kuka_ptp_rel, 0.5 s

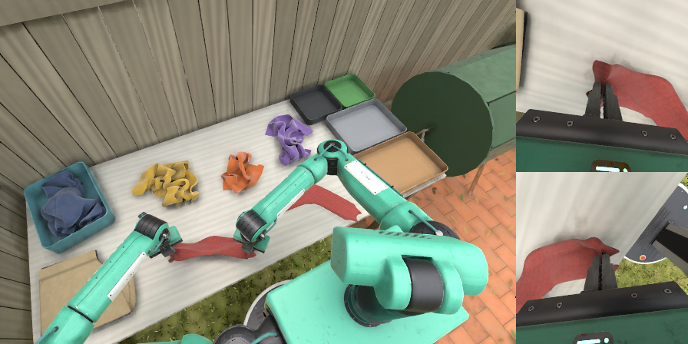R joints 74 5 -94 114 -107 91 -21, 354 94 92, 0 0 -100, -77 -64 0, 2. L joints 81 71 -98 120 -101 78 -124, 468 356 93, 0 0 -100, 10 -99 0, 5. Torso joints 651. Base. Camera 87 221 1067, 47 -25 -85, -44 -90 2

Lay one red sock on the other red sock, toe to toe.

R: PTP_REL {A1 1.58, A2 2.79, A3 1.65, A4 2.97, A5 2.02, A6 1.03, A7 -0.21}
R: GRIP(0.9)
L: PTP_REL {A1 1.51, A2 -2.02, A3 1.46, A4 1.06, A5 1.59, A6 2.58, A7 2.65}
L: GRIP(7.1)
